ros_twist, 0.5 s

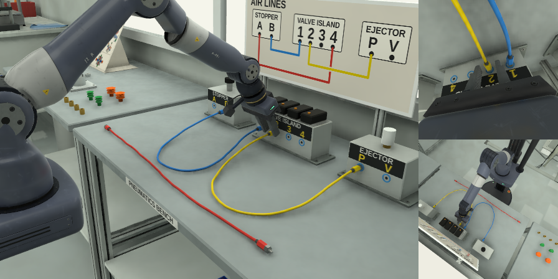R 751 -25 62, 49 -1 -87, 1 100 0, 33. Base. Camera -59 -823 505, 55 74 -39, 80 -60 -1

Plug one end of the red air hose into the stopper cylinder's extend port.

twist: {linear: {x: -0.127, y: 0.111, z: 0.074}, angular: {x: 0.00, y: 0.00, z: 0.39}}
gripper: {position: 0.034}
cmd_vel: {linear: {x: -0.001, y: 0.000}, angular: {z: 0.000}}
